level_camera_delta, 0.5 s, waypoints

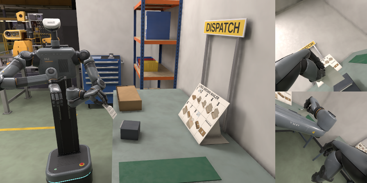R -538 508 1265, 4 99 -9, 46 -10 -88, 71, tips 17 3 124, 28 90 124, 6 90 125, -16 90 121. L -203 457 1144, 76 64 -10, -64 76 9, 0, tips 17 -39 123, 24 -51 125, 6 -52 125, -12 -46 120. Base. Camera 1522, 0 31 95, 100 -1 0

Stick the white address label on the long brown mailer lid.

R500500500500500500499t500500500i500500500m500500500r500500500 L498500499t501490497i499507497m500503498r500500500
